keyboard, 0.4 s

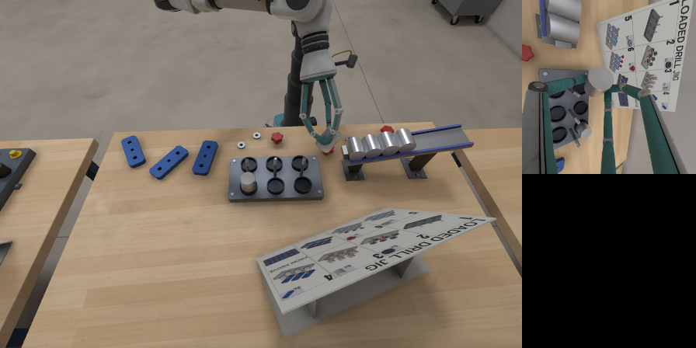R 147 457 395, 16 77 -62, -42 -51 -75, 27, tips 0 -53 199, 4 -1 200, -2 -1 200. Base. Camera 679, -2 84 54, 100 3 0

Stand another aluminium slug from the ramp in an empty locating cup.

> a91 f27 s16 i6 e23 l16 z33
